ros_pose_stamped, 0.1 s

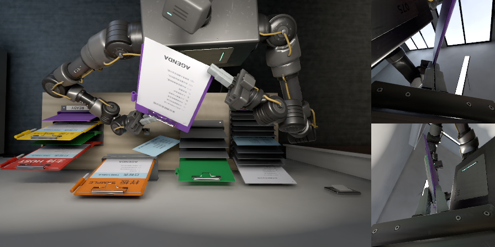R 325 -183 1191, -8 78 63, -73 38 -57, 12. L 223 22 1451, -58 -79 21, 72 -38 58, 0. Base. Camera 391 -56 2106, -4 -1 -100, 6 100 -1
right_pose: {position: {x: 0.3252, y: -0.1832, z: 1.1912}, orientation: {x: -0.411, y: 0.136, z: 0.375, w: 0.820}}
right_gripper: {position: 0.0118}
left_pose: {position: {x: 0.2233, y: 0.0219, z: 1.4513}, orientation: {x: 0.623, y: 0.097, z: -0.550, w: 0.548}}
left_gripper: {position: 0.0000}
base: {forward: 0.0000, left: 0.0000, turn_left: 0.000}

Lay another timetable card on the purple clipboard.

right_pose: {position: {x: 0.3251, y: -0.1827, z: 1.1918}, orientation: {x: -0.409, y: 0.137, z: 0.376, w: 0.820}}
right_gripper: {position: 0.0003}
left_pose: {position: {x: 0.2225, y: 0.0221, z: 1.4512}, orientation: {x: 0.623, y: 0.097, z: -0.550, w: 0.548}}
left_gripper: {position: 0.0140}
